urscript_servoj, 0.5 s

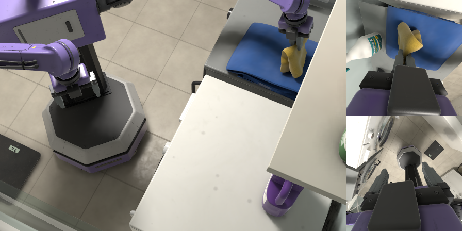R joints 138 10 74 83 101 111 -149, 424 33 296, 0 0 -100, 0 -100 0, 94. L joints 150 86 46 62 -63 -113 -35, 421 739 181, 16 18 -97, -69 -68 -24, 11. Torso joints 704. Camera 1083 123 1448, -40 11 -91, 33 94 -3
servoj([2.4023, 0.1690, 1.2848, 1.4496, 1.7668, 1.9325, -2.6021]) # right
rq_move(1) # right
servoj([2.6201, 1.5047, 0.8075, 1.0889, -1.0912, -1.9798, -0.6039]) # left
rq_move(226) # left
set_torso([0.704])

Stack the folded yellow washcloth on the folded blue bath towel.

servoj([2.4020, 0.1694, 1.2854, 1.4521, 1.7669, 1.9308, -2.5995]) # right
rq_move(0) # right
servoj([2.6004, 2.0038, 1.0914, 1.6935, -1.5003, -1.9901, -0.5005]) # left
rq_move(241) # left
